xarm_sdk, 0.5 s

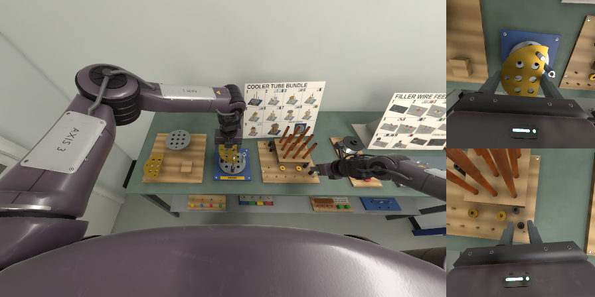R 438 -445 925, 43 7 -90, 16 -99 0, 29. L 502 -24 990, 0 0 -100, -1 -100 0, 83. Base. Head 0 56. Camera 127 -4 1561, 56 0 -83, 0 -100 0
right.set_servo_cartesian([438.4, -444.6, 924.5, -179.9, -25.9, 9.3])
right.set_gripper_position(223)
left.set_servo_cartesian([501.8, -24.4, 990.1, -179.9, -0.1, -0.8])
left.set_gripper_position(645)
base.move(0.0, 0.0, 0.0)
head.move(-0.1, 56.1)

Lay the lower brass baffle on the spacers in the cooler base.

right.set_servo_cartesian([438.6, -444.6, 924.4, -179.9, -25.9, 9.3])
left.set_servo_cartesian([501.0, -25.0, 926.3, -180.0, -0.2, -0.9])
left.set_gripper_position(587)
